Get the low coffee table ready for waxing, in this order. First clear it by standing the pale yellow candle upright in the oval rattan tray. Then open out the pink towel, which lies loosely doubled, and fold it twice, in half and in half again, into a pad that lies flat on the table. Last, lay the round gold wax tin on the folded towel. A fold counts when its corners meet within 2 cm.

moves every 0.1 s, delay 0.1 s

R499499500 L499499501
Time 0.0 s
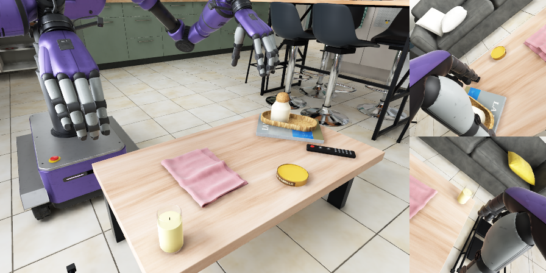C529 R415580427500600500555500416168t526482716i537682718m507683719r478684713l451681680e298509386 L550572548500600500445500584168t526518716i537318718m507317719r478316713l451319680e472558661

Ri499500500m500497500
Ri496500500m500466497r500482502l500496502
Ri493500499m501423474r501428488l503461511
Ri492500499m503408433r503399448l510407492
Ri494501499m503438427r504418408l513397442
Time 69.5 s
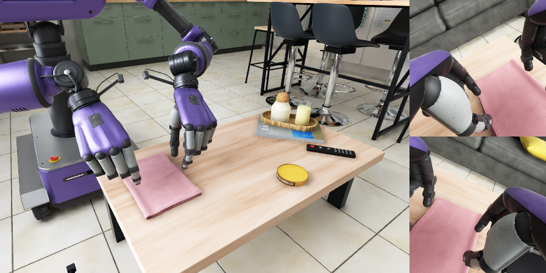C529 R440627421520597513551501414035t527539717i527624719m511576630r483571616l463568605e288557411 L477627443479597488449499586034t526460718i527375719m511424630r483429616l463432604e497560604

R498521499500498499500e496506505 L495523503500498500500
R499517500e498506505 L497518502
R499515501 L498516501
R499511500 L500511501
R500507500 L499507501
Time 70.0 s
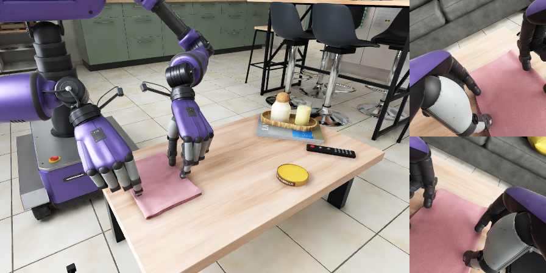C529 R440638421519597514554501416035t527539717i527624719m511576630r483571616l463568605e286560412 L475638444479597488447498585034t526460718i527375719m511424630r483429616l463432604e493564605

R499505500 Li499500500
Ri499501501
Rt500502500i499502501
Rt500506500i500498500m500500498r500500498l500500498
Rt500508499i500496499m500499494r500500495l501501495
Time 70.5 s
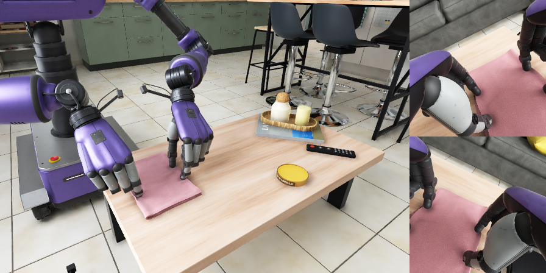C529 R440639421520597514554501416034t527539717i527623719m511576630r483571616l463568605e286560413 L475639444479597487447499585034t526460718i527376719m511424630r483429616l463432604e492565605

Ri500495499r500500495 L500505502500499500500t500495500i499503501
Rt500511498i501490498m500500494r500500495l501501496 L500504502t500494500i500504500
R499503501t500516497i501486497m500500494r500501495l501501496 Lt500494500i500505500
Rt500515497i501487497m500500494r500501495l501501496 L500504502t500494500i500506500
Rt500510498i501491499m500500495r500501495l501501496 L499503502t499494500
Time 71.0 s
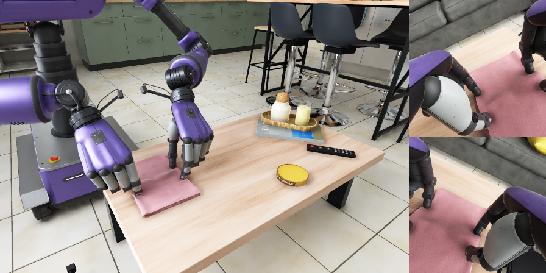C529 R440639421520597514554501416012t528555715i528611716m511576619r483571608l463570597e286560413 L475639444479597487446500584028t527456718i527378720m511424630r483429616l463432604e492565605

R499502500t500506499i501494499m500500495r500501495l500501496 L499503502t499495500i499506500
R499502501t500505500i500495500m500501495r500501495l500501496 Lt499495500i499507500
R499503501t500505499i500494499r499501495l500501496 Lt500495499i500507499
Rt500506499i500494499m500502497r499502496l500501497 Lt499494499i500508499
Rt499506499i500494499m500502498l500501498 L499503502i500508500
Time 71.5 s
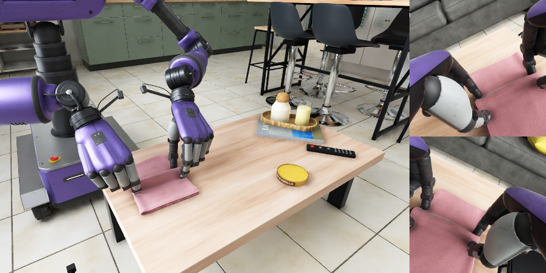C529 R440640421520597514554501416000t528564714i529602716m511576612r483572600l462572590e286561413 L475639444479597487446500584017t527449718i527386720m511424630r483429616l463432604e492565605

R499503501t499506499m500502498r499503498l500501499 Lt499497500
R499504501t499506499i500494499 Lt500497500i501507499
Rt500506499i501493499 L499504502t500497500i501508499
Rt500506499 Lt500496500
Rt499507498i501492498 Lt499496500i500504500
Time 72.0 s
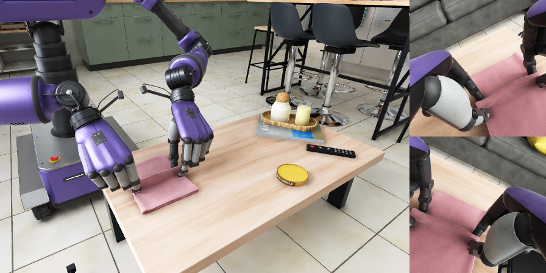C529 R440640421520597514554500416000t528566714i528601716m512578609r482575598l461573589e286561413 L475639444479597487446500584008t527445718i528397720m511424630r483429616l463432604e492565605

Rt499508498i501492498 Lt499496500i500505500
R499504501 Lt499495500
Ri501492498 Lt500495500i501506500
Rt499508498i501491498 Lt500494500i501506500
Rt499509498 Lt499493500i501507500
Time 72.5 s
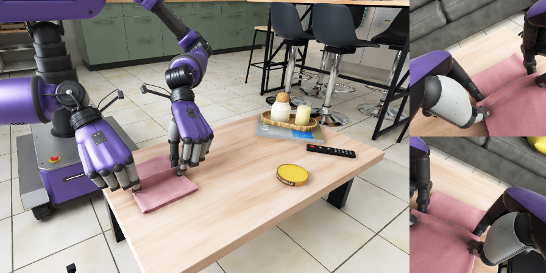C529 R440640421520597514554500416000t528567715i528600717m512578609r482575598l461573589e286561413 L475639444479597487446500584001t527440718i528402720m511424630r483429616l463432604e492565605

R498504501 Lt500494498i501506498r500500499
R498504501t500510497i502490497 Lt500486496i502514496m500500496r500500496l501499497
L499503501t501478493i503520493m500501494r500500495l501499495
Rt499510497 Lt501477493i504522492m500501494r500500495
Rt499510497i501489497 Lm500500494r500500495l501499496
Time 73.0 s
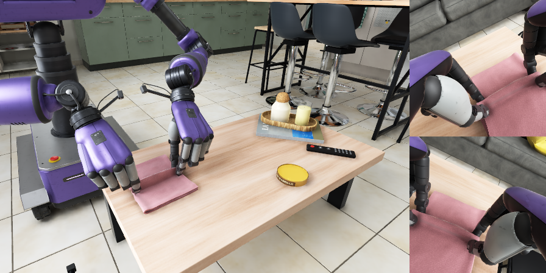C529 R440639421520597514554500416000t529567715i529600717m512578609r482575598l461573589e286561413 L475639444479597487446499584000t527438718i528406720m511424625r483429612l463431600e492565605

Lm500500494r500499495l501499496
Lm500500495r500499495l501499496
Rt500511497 Lm500500495r500499495l500499496
Lm501500495r500499495l500499496
R498504501i502489496 L499502501m501500495r500499495l500499496
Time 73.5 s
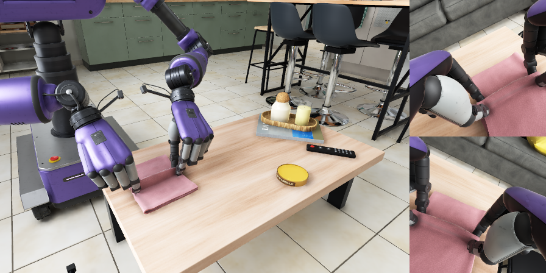C529 R440639421521597514554500416000t529567715i528599718m512578609r482575598l461573589e286561413 L475639444479597487446499584000t528437718i530406720m511424616r483429604l463429594e492565605

R499500501498500499500i502488496 L500499501498500498500m500499496r499499496l500499496
R499495500495500498500 L500494501496500497500m500498497r499498497l500499497
R499488500492500496500t499511497 L500487500493501495500m500498498r499498498l500499498
R500482499490500494500 L501481499490500493500m500498498r499497498
R501477499488500492500e494502502 L500478499488500492500
